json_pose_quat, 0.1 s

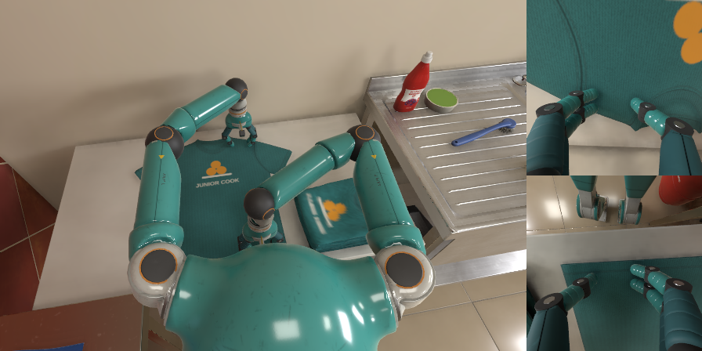R 253 41 25, 0 0 -100, -17 98 0, 46, tips 0 -32 146, 12 31 147, -12 31 147. L 664 120 21, 0 0 -100, -17 98 0, 45, tips 0 32 146, 12 -31 147, -12 -31 147. Base. Camera -106 32 842, 60 0 -80, 1 -100 0
{"right": {"position": [0.253, 0.041, 0.025], "rotation": [0.001, 0.087, -0.996, 0.000], "gripper": 0.046, "thumb": [0.000, -0.032, 0.146], "index": [0.012, 0.031, 0.147], "middle": [-0.012, 0.031, 0.147]}, "left": {"position": [0.664, 0.120, 0.021], "rotation": [0.000, 0.088, -0.996, 0.001], "gripper": 0.045, "thumb": [0.000, 0.032, 0.146], "index": [0.012, -0.031, 0.147], "middle": [-0.012, -0.031, 0.147]}, "base": [0.000, 0.000, 0.000]}

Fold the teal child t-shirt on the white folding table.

{"right": {"position": [0.253, 0.041, 0.022]}, "left": {"position": [0.664, 0.120, 0.018], "gripper": 0.046}}
